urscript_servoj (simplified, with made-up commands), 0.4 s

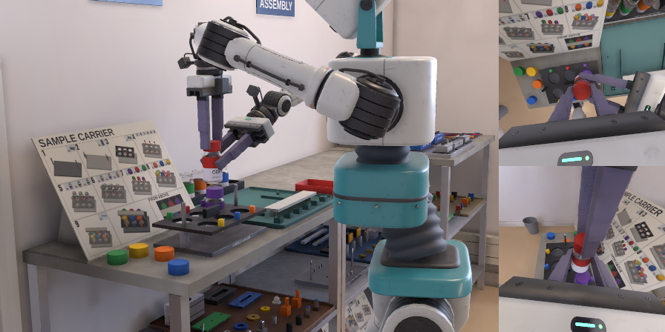R joints 115 66 -125 130 81 -15 10, 455 -86 179, 45 74 -50, 85 -52 0, 46. L joints 113 -6 -95 64 114 -93 54, 457 -83 227, 0 0 -100, -26 -96 0, 42. Torso joints 359. Base. Camera -61 1422 446, 27 -95 -17, -96 -27 -2
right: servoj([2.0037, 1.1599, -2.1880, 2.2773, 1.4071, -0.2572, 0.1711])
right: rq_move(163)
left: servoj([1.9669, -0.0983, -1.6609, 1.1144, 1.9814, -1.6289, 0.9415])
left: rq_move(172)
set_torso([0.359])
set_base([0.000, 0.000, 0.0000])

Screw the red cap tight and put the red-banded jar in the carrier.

right: servoj([1.9553, 1.1719, -2.1304, 2.2284, 1.7711, -0.2805, -0.2285])
right: rq_move(183)
left: servoj([1.9093, -0.1000, -1.5724, 1.1072, 1.8908, -1.6900, 0.0989])
left: rq_move(191)
set_base([0.000, 0.000, 0.0001])
